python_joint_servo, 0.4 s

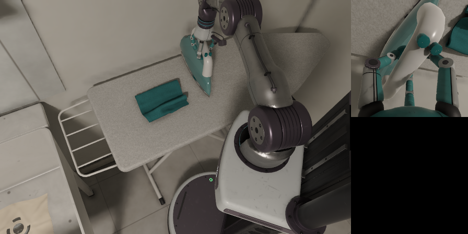R joints 59 73 51 60 -91, 307 -413 987, -4 6 -100, 85 53 0, 45, tips 0 -27 123, 26 15 123, -26 15 123. Torso joints 805. Camera 222 346 1782, 10 -49 -87, -95 -30 6
arm.servo_j([1.031, 1.274, 0.886, 1.054, -1.585])
arm.gripper.move(0.045)
arm.move_thumb(0.000, -0.027, 0.123)
arm.move_index(0.026, 0.015, 0.123)
arm.move_middle(-0.026, 0.015, 0.123)
torso.move(0.805)

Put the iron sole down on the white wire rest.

arm.gripper.move(0.030)
arm.move_thumb(0.000, -0.019, 0.123)
arm.move_index(0.020, 0.011, 0.123)
arm.move_middle(-0.020, 0.011, 0.123)
